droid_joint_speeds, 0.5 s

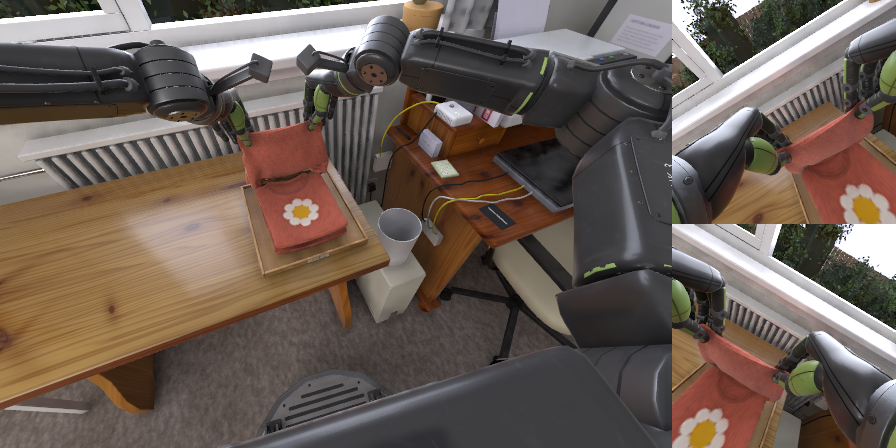R joints 101 40 -92 95 70 -51 56, 602 -94 213, 15 27 -95, 96 20 21, 1, tips 19 39 125, 22 55 127, 5 56 125, -13 47 122, -28 49 109. L joints 120 25 -116 99 65 -53 94, 587 38 211, 20 -21 -96, -98 -5 -20, 2, tips 10 -37 124, 21 -53 126, 1 -54 127, -13 -48 121, -28 -49 109. Torso joints 287. Base. Head -14 52. Camera 96 -19 509, 60 -15 -79, -25 -97 0

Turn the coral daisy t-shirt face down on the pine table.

[-0.03, 0.09, -0.01, 0.20, -0.17, 0.01, 0.16, 1.00, 0.000, 0.000, 0.000, 0.000, 0.000, 0.000, 0.000, 0.000, 0.000, 0.000, 0.000, 0.000, 0.000, 0.000, 0.000, 0.02, 0.02, -0.03, 0.18, -0.17, -0.05, 0.23, 1.00, 0.000, 0.000, 0.000, 0.000, 0.000, 0.000, 0.000, 0.000, 0.000, 0.000, 0.000, 0.000, 0.000, 0.000, 0.000, -0.002, 0.000, 0.000, 0.000, 0.00, 0.00]
